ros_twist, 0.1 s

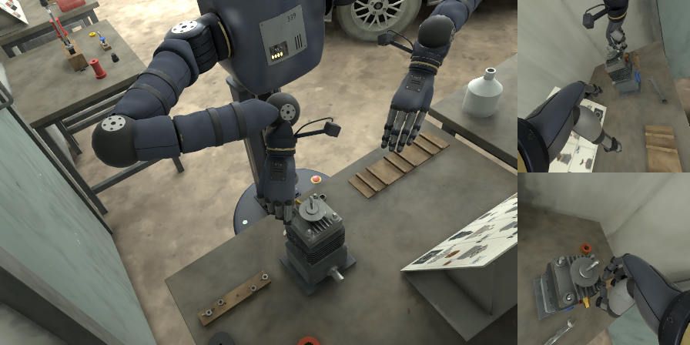R 453 -235 208, 0 0 -100, 71 -71 0, 7, tips 16 32 105, 21 63 108, 7 45 71, -10 41 64, -21 41 57. L 440 75 248, 3 -19 -98, -47 87 -18, 96, tips 15 14 122, 21 -109 123, 4 -109 124, -13 -109 121, -28 -107 100. Base. Camera 896 -456 894, -63 25 -74, 52 84 -16

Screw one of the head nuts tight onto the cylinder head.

right_twist: {linear: {x: 0.000, y: 0.000, z: 0.000}, angular: {x: 0.00, y: 0.00, z: 0.00}}
right_gripper: {position: 0.002}
right_thumb: {thumb_x: -0.023, thumb_y: 0.012, thumb_z: 0.000}
right_index: {index_x: 0.013, index_y: -0.019, index_z: 0.001}
right_middle: {middle_x: 0.000, middle_y: 0.000, middle_z: 0.000}
right_ring: {ring_x: 0.000, ring_y: 0.000, ring_z: 0.000}
right_little: {little_x: 0.000, little_y: 0.000, little_z: 0.000}
left_twist: {linear: {x: 0.000, y: 0.000, z: 0.000}, angular: {x: 0.00, y: 0.00, z: 0.00}}
left_gripper: {position: 0.096}
left_thumb: {thumb_x: 0.000, thumb_y: 0.000, thumb_z: 0.000}
left_index: {index_x: 0.000, index_y: 0.000, index_z: 0.000}
left_middle: {middle_x: 0.000, middle_y: 0.000, middle_z: 0.000}
left_ring: {ring_x: 0.000, ring_y: 0.000, ring_z: 0.000}
left_little: {little_x: 0.000, little_y: 0.000, little_z: 0.000}
cmd_vel: {linear: {x: 0.000, y: 0.000}, angular: {z: 0.00}}
